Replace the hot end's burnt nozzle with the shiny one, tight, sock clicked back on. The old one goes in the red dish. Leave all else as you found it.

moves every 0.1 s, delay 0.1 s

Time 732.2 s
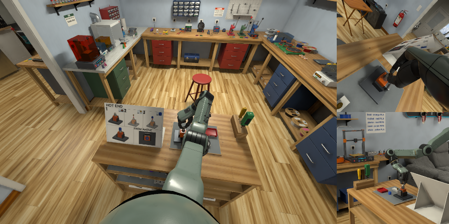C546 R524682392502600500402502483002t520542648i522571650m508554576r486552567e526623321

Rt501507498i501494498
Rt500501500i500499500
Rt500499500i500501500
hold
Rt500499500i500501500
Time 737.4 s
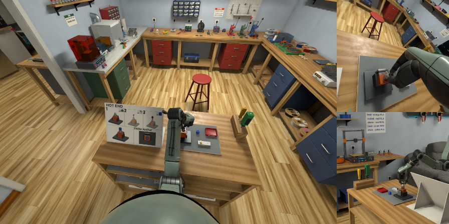C546 R526682392498600497560503580001t520542648i522570650m508553583r487549573e503660285

R500500500501465500500
R500499500500465501500m500500496r500501497
R500499500500466501500
R500500500500465501500t502510497i501489496m500500497r500501497
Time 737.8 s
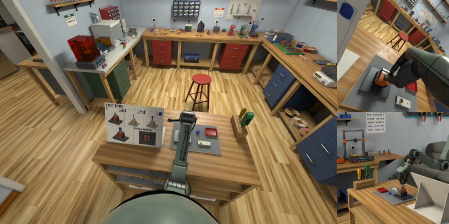C546 R526682392501600497509503600001t519542648i522570650m508553579r487550570e509660285

R500499500500464501500i501490497m500501497
R500499500500463501500t502509497r500501498
R500499500500463501500t502510497r500501499
R500499500499462501500
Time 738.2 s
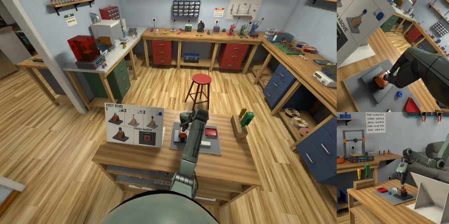C546 R525682392502600498455503589002t520542648i521570650m508554576r487551567e517654292

R500499500499461501500
R500499500500461501500
R500498499500461500500
R500498499499463500500t501509498i501491497
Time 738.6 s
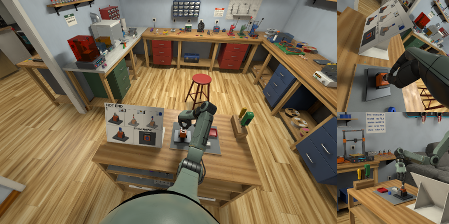C546 R525682392502600499412502548002t520542648i521570650m508554576r487551567e524642305

R500499500499465500500
R500498500500467500500t502508498
R500498499500473500500t502507498i502492497
R500499499500479500500i501492498
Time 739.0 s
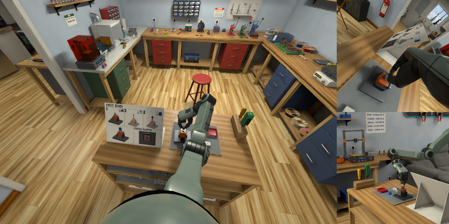C546 R525682392502600500400502497002t520542648i521571650m508554576r487551567e526627318

R500498500500489500500t501506498i501493498
R500498499500497499500t501508498i501491498
hold
Rt501507498i501492497
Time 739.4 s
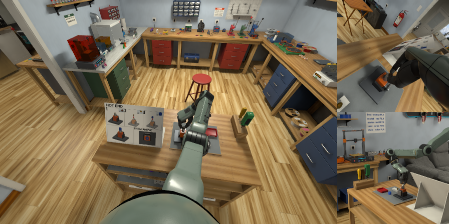C546 R524681392503600501402503482003t520541648i521571650m508554575r487551567e526623321

R500499500499499500500t502505499i501495498m500500501r500500501
R500499500499495500500t501503499i500496498m500499503r500499502
R500498500500490500500t501504499m500499504r500499503
R500497499500488500500t501507498i501492498m500499502
